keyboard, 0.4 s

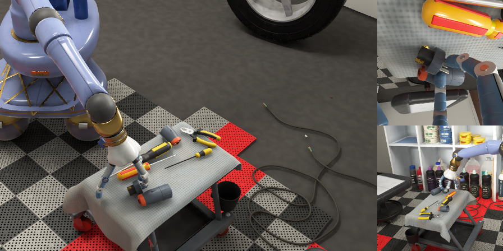R -64 967 845, 39 91 -14, 88 -32 36, 84, tips 0 -112 126, 16 9 146, -16 10 147. Camera 1346, 5 66 75, 100 -8 0

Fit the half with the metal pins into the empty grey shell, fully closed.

> d1 f2 x7 index -7 -4 0 middle 7 -4 0
